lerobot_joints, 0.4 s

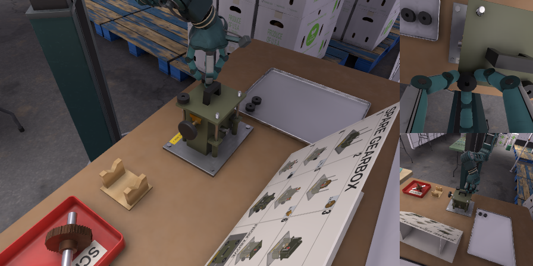R joints 69 6 99 41 -103 98, 263 -286 163, 0 0 -100, -92 -39 0, 28, tips 0 -22 153, 20 12 154, -19 11 153. Torso joints 817. Base. Camera 120 -893 571, 14 69 -70, 98 -19 1
{"j1.pos": 69.4, "j2.pos": 6.4, "j3.pos": 99.4, "j4.pos": 41.3, "j5.pos": -103.5, "j6.pos": 98.3, "grip.pos": 19, "thumb_x.pos": 0.0, "thumb_y.pos": -21.6, "thumb_z.pos": 153.0, "index_x.pos": 20.2, "index_y.pos": 11.7, "index_z.pos": 153.6, "middle_x.pos": -19.4, "middle_y.pos": 11.2, "middle_z.pos": 153.3, "t1.pos": 816.6, "forward.pos": 0.0, "left.pos": 0.0, "turn_left.pos": 0.0}

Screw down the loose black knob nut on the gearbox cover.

{"j1.pos": 69.4, "j2.pos": 5.9, "j3.pos": 99.9, "j4.pos": 41.1, "j5.pos": -102.1, "j6.pos": 100.1, "grip.pos": 7, "thumb_x.pos": 0.0, "thumb_y.pos": -5.0, "thumb_z.pos": 144.2, "index_x.pos": -3.0, "index_y.pos": -1.9, "index_z.pos": 139.9, "middle_x.pos": 3.7, "middle_y.pos": -2.3, "middle_z.pos": 139.3, "t1.pos": 816.6, "forward.pos": 0.0, "left.pos": 0.0, "turn_left.pos": 0.0}
